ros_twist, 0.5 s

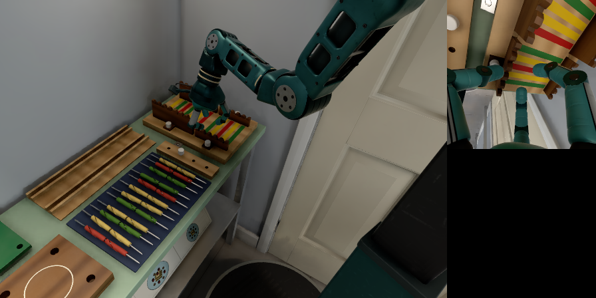R 465 0 98, 15 -25 -96, 24 -93 28, 43, tips 0 -35 140, 24 14 152, -23 13 153. Base. Camera -108 453 653, 54 -50 -67, -60 -79 10

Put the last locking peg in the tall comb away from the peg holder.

twist: {linear: {x: -0.022, y: 0.201, z: -0.039}, angular: {x: 0.01, y: -0.04, z: 0.03}}
gripper: {position: 0.043}
thumb: {thumb_x: 0.000, thumb_y: 0.000, thumb_z: 0.000}
index: {index_x: 0.000, index_y: 0.000, index_z: 0.000}
middle: {middle_x: 0.000, middle_y: 0.000, middle_z: 0.000}
cmd_vel: {linear: {x: 0.000, y: 0.000}, angular: {z: 0.000}}
